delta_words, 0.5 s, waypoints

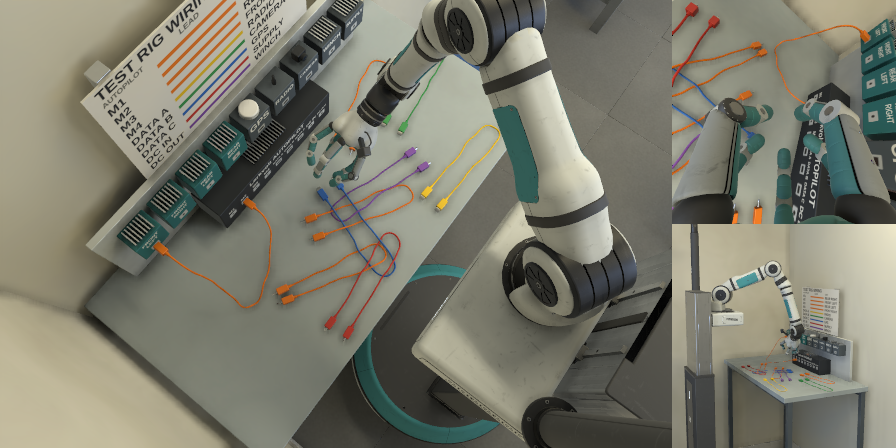R -3 1116 457, -57 63 -52, -54 18 82, 53, tips 0 -34 147, 32 -10 147, 20 28 147, -20 28 147, -32 -10 146. Base. Camera 2126, 2 96 29, 100 -2 0

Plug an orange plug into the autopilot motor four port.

R right 66 down 24 away 52 tipnear 1 ccw 23 tipright 3 close 1i500500500m500500500r500500500l500500500 B500500500
